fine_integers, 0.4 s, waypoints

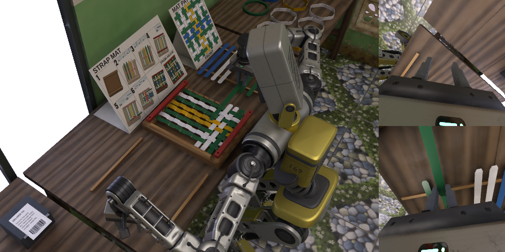R 332 -267 53, 0 0 -100, 100 3 0, 18. L 257 537 106, 0 0 -100, 88 48 0, 50. Base. Camera -202 878 1206, 38 -53 -76, -82 -58 0
33228,-26735,5312,-21837,-22518,19,1834,25683,53743,10649,15963,27042,-76,4972,0,0,0

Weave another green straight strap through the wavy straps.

33254,-25674,5312,-22084,-22429,79,1400,25684,53746,10645,15962,27042,-78,4972,0,0,-2
